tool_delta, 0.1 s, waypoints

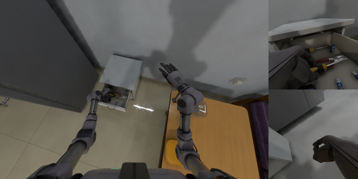R 213 538 311, -15 73 67, -54 -63 56, 25, tips 28 82 92, 26 108 124, 5 135 117, -16 106 122, -40 102 103. L -226 891 286, 44 89 -12, -25 0 -97, 19, tips 15 -29 124, 22 -61 125, 5 -65 126, -12 -43 55, -28 -41 51. Base. Head 0 69. Camera 927, 0 93 36, 100 0 0

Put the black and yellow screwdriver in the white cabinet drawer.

R500500500500500500498t500502498i499498501m500499500r500501501 L501501502499500501501t500499500i500499499m500499500r500500500l500500500 B500501500 E505500
